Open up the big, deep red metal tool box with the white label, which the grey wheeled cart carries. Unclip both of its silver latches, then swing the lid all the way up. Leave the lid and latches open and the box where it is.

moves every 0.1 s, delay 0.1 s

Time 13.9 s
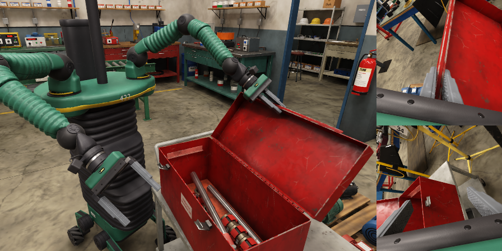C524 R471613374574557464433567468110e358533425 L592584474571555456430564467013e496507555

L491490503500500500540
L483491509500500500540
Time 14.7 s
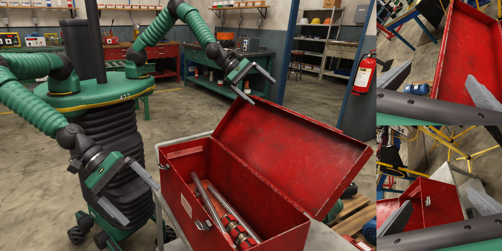C524 R470613374574557464433567468110e358533425 L573568485572554456431564467110e486490567

L476483515
L484489511
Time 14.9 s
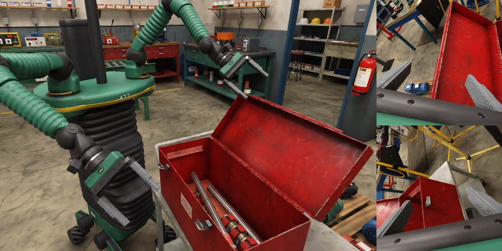C524 R470613374574557464433567468110e358533425 L567563489572554456431564466110e479484570

L492494506
hold
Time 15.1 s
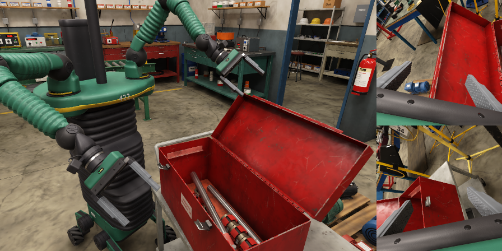C524 R470613374574557464433567468110e358533425 L564562491571555456431564467110e475481571

hold
hold
